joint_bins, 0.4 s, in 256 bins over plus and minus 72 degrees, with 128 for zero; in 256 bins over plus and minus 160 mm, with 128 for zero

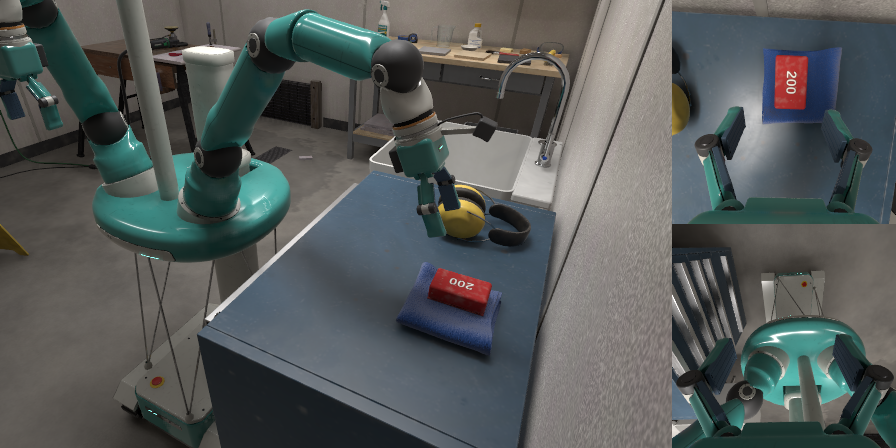R joints -51 30 69 -13 97 51, 365 66 228, 0 0 -100, 0 -100 0, 96. L joints 69 12 64 -17 62 24, 196 770 152, 0 43 -90, 100 1 0, 79. Torso joints 537. Camera 776 876 491, -76 -38 -53, -46 89 2

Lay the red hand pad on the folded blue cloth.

128 128 128 128 128 128 255 126 118 138 127 128 130 209 128
